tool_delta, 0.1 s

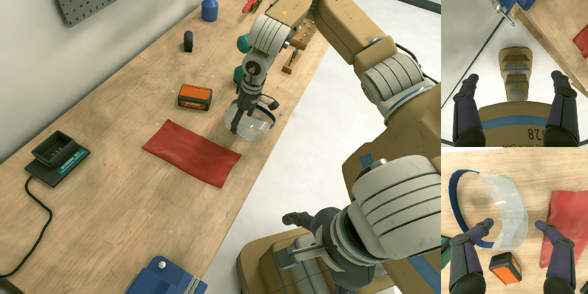R 126 647 546, -1 100 1, -57 0 -82, 74, tips 0 -46 146, 0 45 147. L 173 432 84, 0 100 0, -27 0 96, 126, tips 0 75 146, 0 -74 147. Camera 709, 7 82 56, 100 -9 0

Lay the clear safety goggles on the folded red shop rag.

R500500500500500500490t500505500i500495500 L500500500500500500500
